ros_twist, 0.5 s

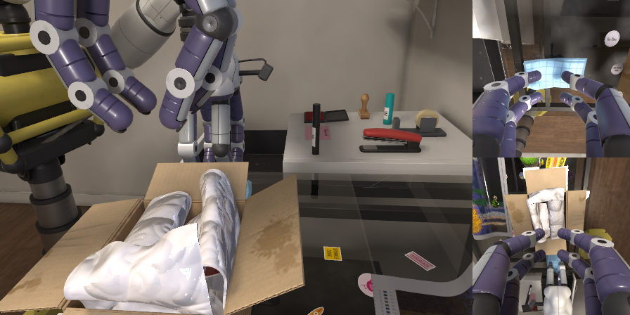R 816 -369 1050, 0 0 -100, -97 -25 0, 28, tips 30 -27 235, 29 27 234, -29 27 234, -29 -27 235. L 727 -102 845, 0 0 -100, 24 -97 0, 45, tips 29 35 235, 29 -36 234, -29 -36 234, -29 35 234. Camera 1032 -636 1125, -41 82 -40, 91 41 -7

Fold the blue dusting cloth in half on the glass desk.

right_twist: {linear: {x: 0.000, y: 0.000, z: 0.000}, angular: {x: 0.00, y: 0.00, z: 0.00}}
right_gripper: {position: 0.028}
right_thumb: {thumb_x: 0.000, thumb_y: 0.000, thumb_z: 0.000}
right_index: {index_x: 0.000, index_y: 0.000, index_z: 0.000}
right_middle: {middle_x: 0.000, middle_y: 0.000, middle_z: 0.000}
right_ring: {ring_x: 0.000, ring_y: 0.000, ring_z: 0.000}
left_twist: {linear: {x: 0.020, y: -0.022, z: -0.100}, angular: {x: -0.01, y: -0.01, z: 0.10}}
left_gripper: {position: 0.045}
left_thumb: {thumb_x: 0.000, thumb_y: 0.000, thumb_z: 0.000}
left_index: {index_x: 0.000, index_y: 0.000, index_z: 0.000}
left_middle: {middle_x: 0.000, middle_y: 0.000, middle_z: 0.000}
left_ring: {ring_x: 0.000, ring_y: 0.000, ring_z: 0.000}
